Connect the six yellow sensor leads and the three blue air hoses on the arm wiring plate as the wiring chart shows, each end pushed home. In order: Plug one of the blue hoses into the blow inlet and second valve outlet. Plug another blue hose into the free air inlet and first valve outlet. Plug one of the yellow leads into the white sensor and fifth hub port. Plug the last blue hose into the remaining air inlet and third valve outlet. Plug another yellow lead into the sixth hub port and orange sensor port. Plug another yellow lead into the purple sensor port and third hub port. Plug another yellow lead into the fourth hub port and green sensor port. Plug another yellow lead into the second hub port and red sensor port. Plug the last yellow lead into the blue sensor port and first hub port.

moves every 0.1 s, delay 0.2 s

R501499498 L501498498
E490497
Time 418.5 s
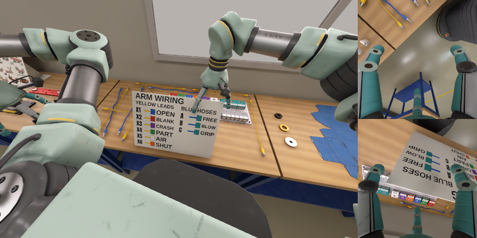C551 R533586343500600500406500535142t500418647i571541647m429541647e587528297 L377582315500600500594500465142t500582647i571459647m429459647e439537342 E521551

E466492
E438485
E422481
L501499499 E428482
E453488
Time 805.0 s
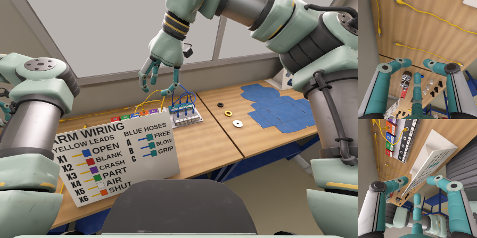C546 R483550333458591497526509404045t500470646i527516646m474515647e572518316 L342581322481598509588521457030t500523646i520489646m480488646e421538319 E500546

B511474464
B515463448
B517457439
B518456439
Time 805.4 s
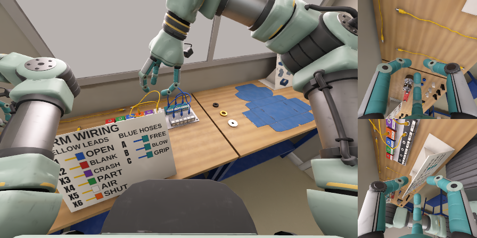C546 R485549333459591498526509404045t500470646i527516646m474515647e581518317 L343582323482598509588520457030t500523646i520489646m480488646e430538324 E500546

B516461447
B511472461
B505486480
B505493487
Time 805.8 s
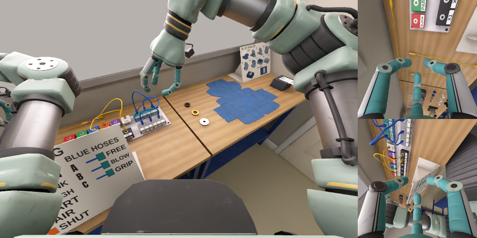C547 R483550332458590497526509404045t500470646i527516646m474515647e571518314 L341580321481598508588521457030t500523646i520489646m480488646e420537318 E500546

B510488477
B518476459
B525466445
B528461439
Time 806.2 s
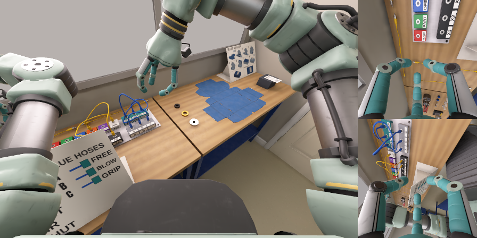C546 R483549333460592498527510404045t500470646i527516646m474515647e579518319 L342583322483598510588520457030t500523646i520489646m480488646e428538325 E500546

B527462440
B523468449
B516479465
B507491483
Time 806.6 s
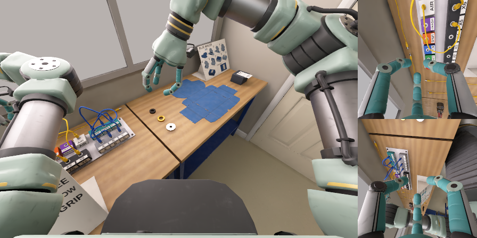C547 R484550333457590496526508404045t500470646i527516646m474515647e573518313 L342580322480598508587521456030t500523646i520489646m480488646e422537319 E500546

B507495487
B516489474
L504499505500500500500 B527479456
B535472443
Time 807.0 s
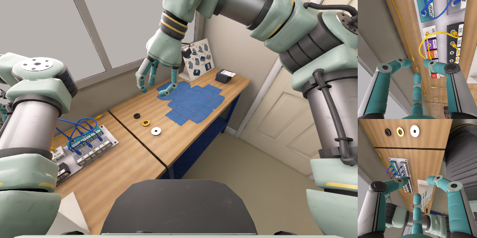C546 R482549332459591498527510404045t500470646i527516646m474515647e575518319 L341582321482598510588520457030t500523646i520489646m480488646e424538323 E500546

B538469438
B536471442
B528477454
B516487473
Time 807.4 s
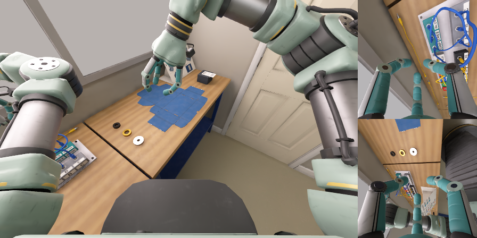C546 R485550334458591496526508404045t500470646i527516646m474515647e576518315 L343581323481598508588521456030t500523646i520489646m480488646e425538321 E500546

hold
hold
hold
hold
